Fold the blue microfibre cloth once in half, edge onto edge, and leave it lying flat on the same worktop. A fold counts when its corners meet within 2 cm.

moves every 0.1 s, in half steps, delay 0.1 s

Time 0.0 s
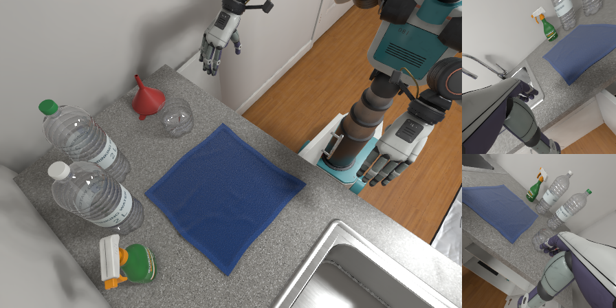C561 R490641403500600500434500425093t515490622i521603619m504605623r487605619l472601598e523631492 L580644321500600500566500575093t515510622i521397619m504395623r487394619l472398598e667620302

hold
R499502491t500504500i500497501m500496500r500496500l500498501 L490502499t500496500i500503501m500504500r500504500l500502501
R498508475t500507500i500494502m500493500r500493500l500495503 L475506497t500493500i500506502m500507500r500507500l500505503
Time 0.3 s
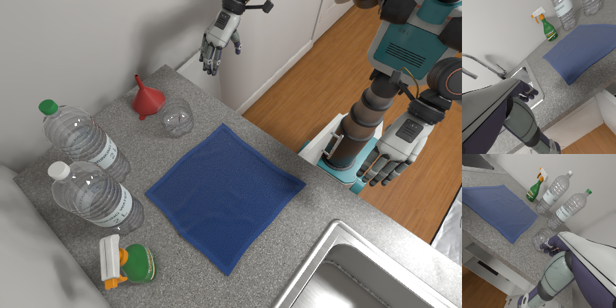C561 R490641403500600500434500425093t515490622i521603619m504605623r487605619l472601598e523631492 L580644321500600500566500575093t515510622i521397619m504395623r487395619l472398598e667620302

R494516457t500510500i500491503m500490500r500490500l500493504 L454510494t500490500i500509503m500510500r500510500l500507504
R491520442500502500500t500511500i500490503m500489500r500490500l500494503 L439514494500502500500t500489500i500510503m500511500r500511500l500506503
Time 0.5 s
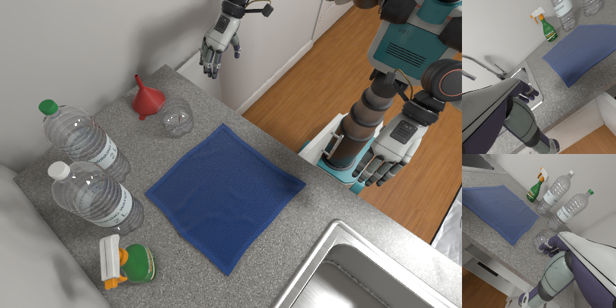C561 R490642400500600500434500425093t515494622i521601620m504602623r488602620l472600600e522633489 L577645321500600500566500575093t515506622i521399620m504398623r488398620l472400599e665620303

R492522432t500511500i500489502m500489500r500489500l501493503 L429516493t500489500i500511502m500511500r500511500l501507503
R492522429t500511500i500489501m500489500r500489500l501492503 L424518492t500489500i500511501m500511500r500511500l501508503
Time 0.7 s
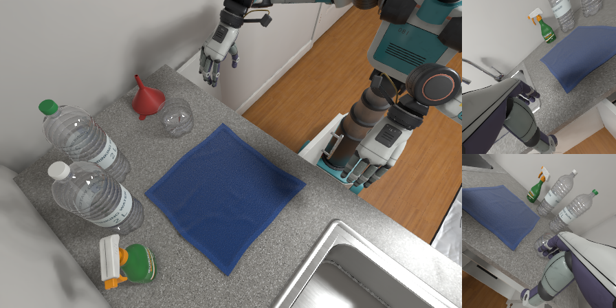C561 R488645392501600500433501426077t515502622i521593622m504593623r488594620l472594602e519637482 L568647320500600500567500574076t515498622i521407622m504407623r488407620l472406602e659621303

R491524427t500510500i500489501m500489500r500489500l501491503 L424518492t500490500i500511501m500511500r500511500l501509503
R491526427498502501500t500507500i500490500m500488500r500489500l500490503 L424518492498502501500t500493500i500510500m500512500r500511500l500510503
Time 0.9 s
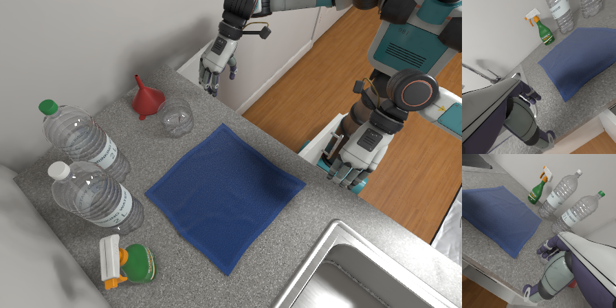C561 R488647386501600500433501426066t515507622i521587623m504588623r488588620l472591604e518640473 L562649319501600500567499574066t515493622i521412623m504412623r488412620l472409604e652622305

R492530429t500506500i500494500m500493500r500491500l500491502 L424522492t500494500i500506500m500505500r500506500l500509502
R493534433t500505500m500495500r500496500l500493502 L426528493t500495500m500505500r500504500l500508502e445504521
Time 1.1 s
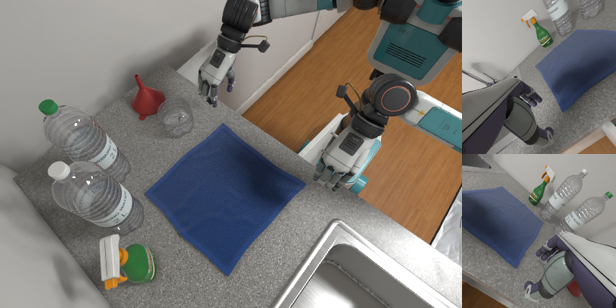C561 R486651375500600500432500426052t515513622i521580623m504579623r488580620l472583606e517643465 L551651317501600500567500574052t515487622i521420623m504421623r488420620l472417606e645622307

R492546443500502500500t500506500i500496500m500497500r500497500l500497501 L437538495499502503500t500494500i500504500m500504500r500503500l500502501
R495556456t500499500l500498500 L450550496t500501500m500503500l500502500
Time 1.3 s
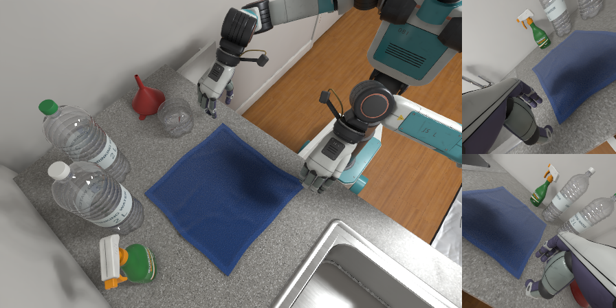C561 R485655368501600500432500426047t515516622i521578623m504577623r488577620l472579607e517645459 L543655317501600500568500574047t515484622i521422623m504422623r488422620l472422607e639623309

R499556472t501511497i500489499m500494499l500499500 L467556497t501489497i500511499m500506499l500501500
R499550487t500499500i500499500m500499500 L483552499t500501500i500501500m500501500
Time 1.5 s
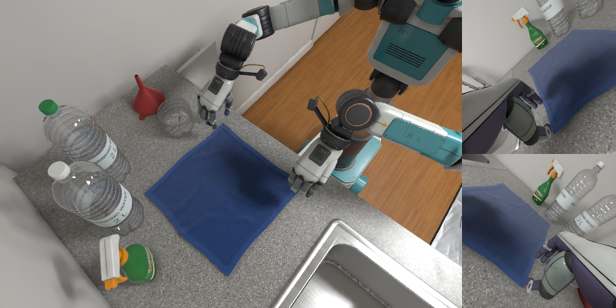C561 R485660364501600500432501427043t515518622i521576623m504576623r488576620l472578607e518648455 L539660316500600500568500573043t515482622i521424623m504424623r488423620l472421607e635626311

R501538494t500502500 L493540500t500498500
R502526499l500499500 L500526500500500500500t499502501m500498500l500501500
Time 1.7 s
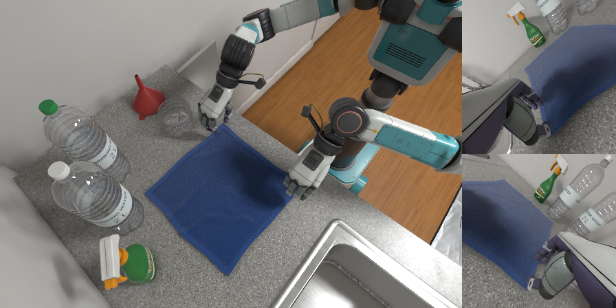C561 R485666363501600500432501427035t516522621i521571623m504573623r488576620l472578607e518651454 L536666316500600500568500573035t516478621i521429623m504427623r488424620l472423607e633629312

R500514500 L502514499
hold
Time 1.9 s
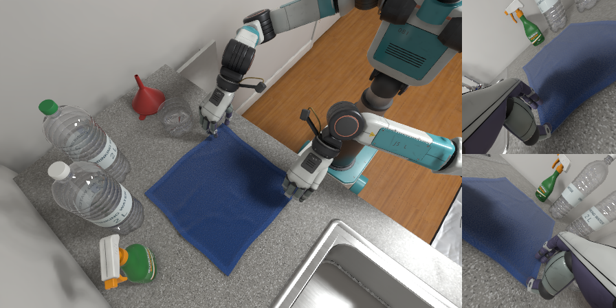C561 R485669362500600500432500427040t515520622i521574623m504574623r488576620l472577607e519652455 L536669316500600500568500573040t515480622i521426623m504425623r488424620l472423607e633631312

Rl501499500 Ll500501500
hold
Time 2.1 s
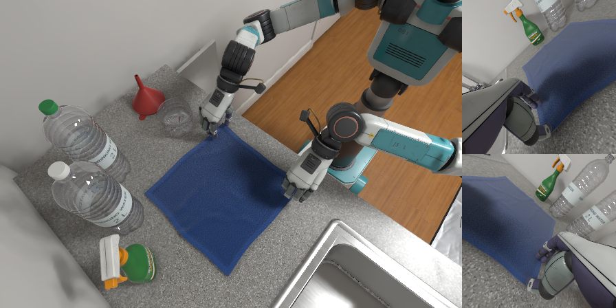C561 R485670362500600500432500427040t515520622i521575623m504575623r488576620l473576607e519652455 L536670316500600500568500573040t515480622i521425623m504425623r488424620l472424607e633631312

hold
hold
hold
R501498502 L501498502
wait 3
R500506500 L500506500
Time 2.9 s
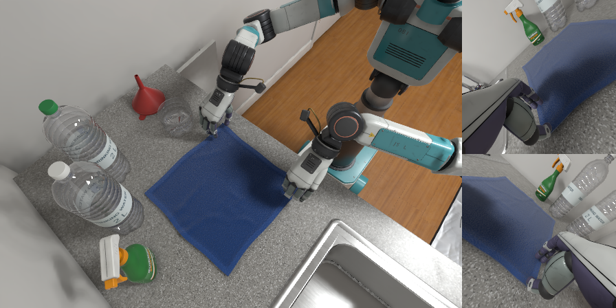C561 R485670362500600500432500427040t515520622i521575623m504575623r488576620l473576607e519652455 L536670316500600500568500573040t515480622i521425623m504425623r488424620l472424607e633631312

R500516500 L500514500
R500518500 L501514502
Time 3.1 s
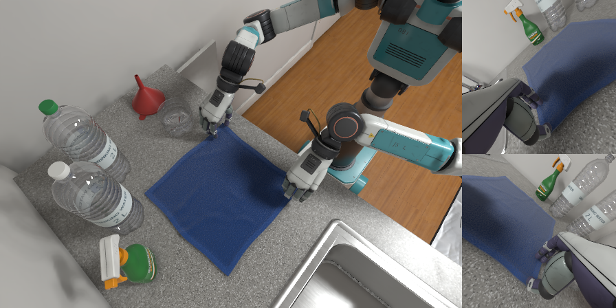C561 R485671362500600500432500427040t515520622i521575623m504575623r488576620l473576607e519652455 L536671316500600500568500573040t515480622i521425623m504425623r488424620l472424607e633631312

R500512500 L501502502
L502498499
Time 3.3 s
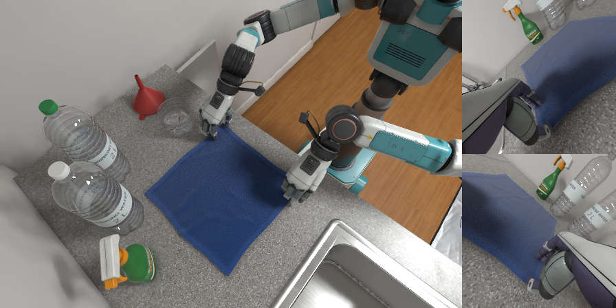C561 R485673362500600500432500427040t515520622i521575623m504575623r488576620l473576607e520653456 L536672316500600500568500573040t515480622i521425623m504425623r488424620l472424607e633632313

R500502500 L502500499
R500502500 L500504500
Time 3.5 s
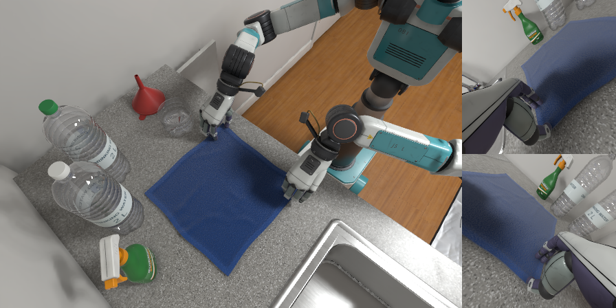C561 R485673362500600500432500427040t515520622i521575623m504575623r488576620l473576607e520654456 L536672316500600500568500573040t515480622i521425623m504425623r488424620l472424607e634632313

Rm500501500
hold
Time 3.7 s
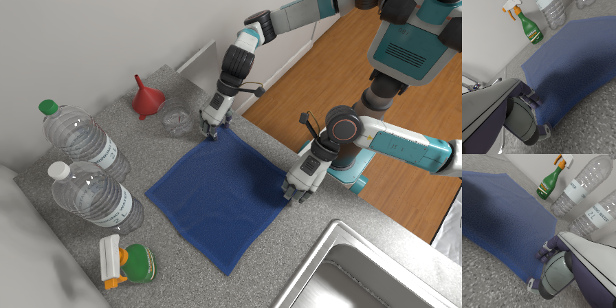C561 R485673362500600500432500427040t515520622i521575623m504574623r488576620l473576607e520654456 L536673316500600500568500573040t515480622i521425623m504425623r488424620l472424607e634633313

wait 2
R501504502 L501500502
L501504502
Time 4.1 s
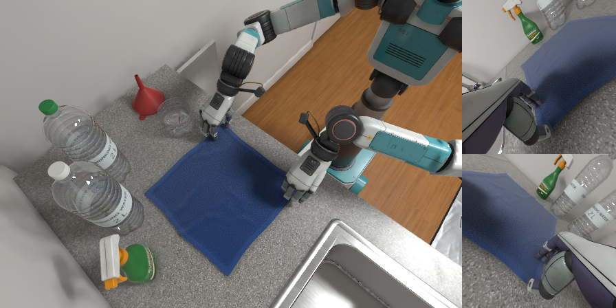C561 R485673362500600500432500427040t515520622i521575623m504575623r488576620l473576607e520654456 L536673316500600500568500573040t515480622i521425623m504425623r488424620l472424607e633633313

R500504500m500501500
R500506500t499499500m500501500 L499504498
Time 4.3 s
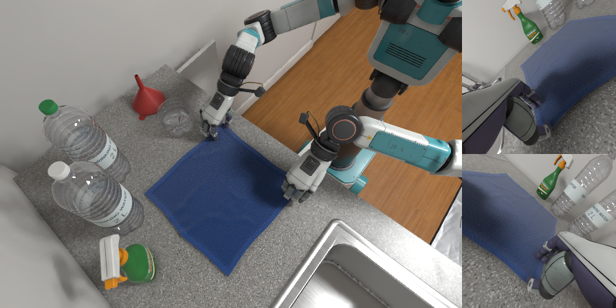C561 R485674362500600500432500427040t515521622i521575623m504575623r488576620l473576607e520654456 L536673316500600500568500573040t515480622i521425623m504425623r488424620l472424607e634633313

hold
hold
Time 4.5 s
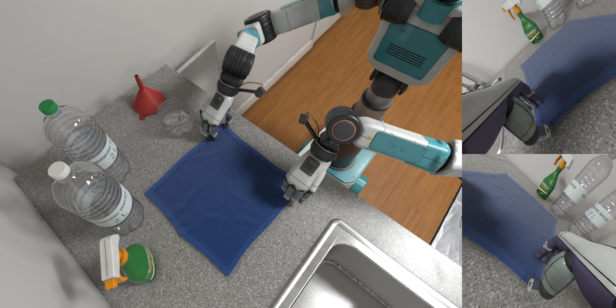C561 R485674362500600500432500427040t515520622i521575623m504575622r488576620l473576607e520654456 L536673316500600500568500573040t515480622i521425623m504425622r488424620l472424607e634633313

hold
Lm500499501
R500506500i500501500 L500504500
Li500499500
Rm500502501 L500506500
R500508500
hold
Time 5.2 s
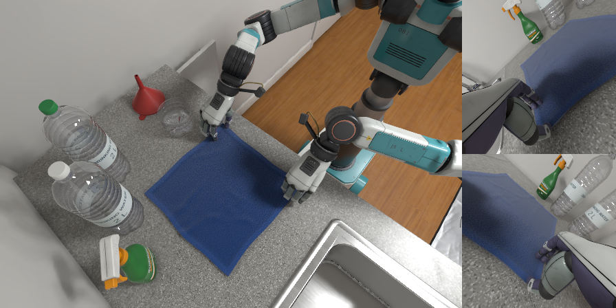C561 R485674362500600500432500427040t515520622i521575623m504575622r488576620l473576607e520654456 L536673316500600500568500573040t515480622i521425623m504425623r488424620l472424607e633633313

Rt499499501
Lt500501500
Rr500499500l499499501 Lt501500500m499500500r500501500l500501501
Rt500503500i500496500m500497500r500495500l499492501 Lt500496500i500503500m500504500r500505500l500509501
R500508500t500505500i500495500m500495500r500494500l500491501 Lt500495500i500505500m500505500r500506500
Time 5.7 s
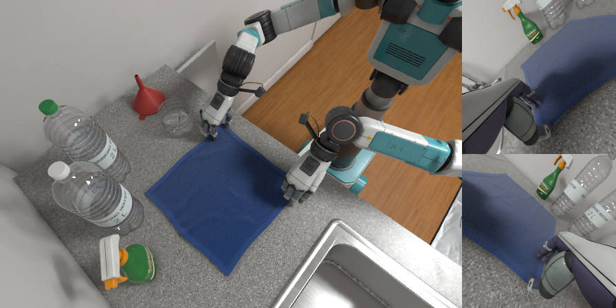C561 R485674362500600500432500427040t515521622i521575623m504575623r488576620l473576607e520654456 L536673316500600500568500573040t515480622i521425623m504425623r488424620l472425607e633633313

Rr500494500l500494500 Lm500505500r500506500l500505500
Rt500505500i500495500m500496500r500494500 Lt500496500i500505500m500505500r500506500
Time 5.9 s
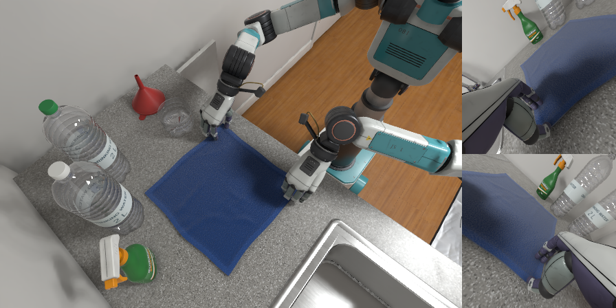C561 R485674362500600500432500427036t515522622i521573623m504573623r488572620l472570608e520654456 L536673316500600500568501573035t515478622i521427623m504428623r488428620l472431608e633633313

Rt500505500i500495500m500496500r500494500 Lt500496500i500505500m500505500r500506500l500500499
Rt500505500i500495500m500496500r500494500l500498500 Lt500496500i500505500m500505500r500506500l500504500
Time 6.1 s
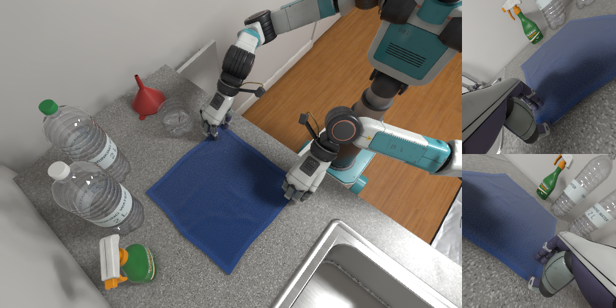C561 R485674362500600500432500427032t515524622i521570623m504571623r488569620l472568608e520654456 L536673316500600500568501573031t515476622i521430623m504430623r488431620l472432608e633633313

Rt500505500i500494500m500496501r500494500l500495500 Lt500496500i500505500m500505500r500506500l500506500
Rt500505499i500494499m500496500r500494500 Lt500496500i500505500m500505500r500506500
